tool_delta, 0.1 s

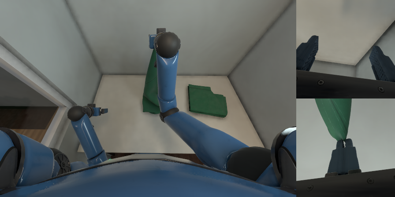R 45 288 532, -8 40 91, -100 -1 -8, 3. L -335 662 328, 0 87 50, -100 0 1, 94. Base. Head 0 57. Camera 807, 0 84 54, 100 0 0

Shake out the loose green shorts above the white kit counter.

R466502482497492499502 L500500500 B500500500 E499500
